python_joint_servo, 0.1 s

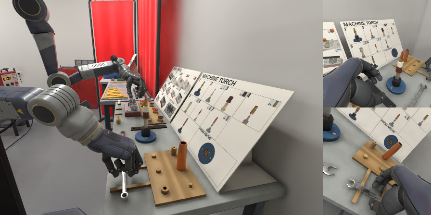R joints 33 -12 -15 102 13 -54 -25, 419 -253 28, 5 0 -100, 100 1 5, 23, tips 15 29 124, 24 67 125, 6 66 125, -10 40 66, -21 39 59. L joints 16 13 0 88 59 -82 -27, 479 111 151, -12 -66 -74, -90 39 -20, 25, tips 15 -27 124, 23 -67 126, 6 -67 126, -10 -40 66, -21 -40 59. Torso joints 754. Base. Camera 432 -605 328, 23 92 -32, 97 -23 4
right.servo_j([0.581, -0.204, -0.255, 1.784, 0.219, -0.935, -0.428])
right.gripper.move(0.023)
right.move_thumb(0.015, 0.029, 0.124)
right.move_index(0.024, 0.067, 0.125)
right.move_middle(0.006, 0.066, 0.125)
right.move_ring(-0.010, 0.040, 0.066)
right.move_little(-0.021, 0.039, 0.059)
left.servo_j([0.275, 0.229, -0.007, 1.533, 1.032, -1.440, -0.468])
left.gripper.move(0.025)
left.move_thumb(0.015, -0.027, 0.124)
left.move_index(0.023, -0.067, 0.126)
left.move_middle(0.006, -0.067, 0.126)
left.move_ring(-0.010, -0.040, 0.066)
left.move_little(-0.021, -0.040, 0.059)
torso.move(0.754)
base.move(0.000, 0.000, 0.000)

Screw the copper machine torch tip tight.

right.servo_j([0.580, -0.201, -0.255, 1.767, 0.221, -0.922, -0.430])
right.gripper.move(0.022)
right.move_thumb(0.015, 0.027, 0.124)
right.move_index(0.024, 0.068, 0.125)
right.move_middle(0.006, 0.067, 0.125)
right.move_ring(-0.010, 0.040, 0.067)
right.move_little(-0.021, 0.039, 0.060)
left.move_thumb(0.014, -0.026, 0.124)
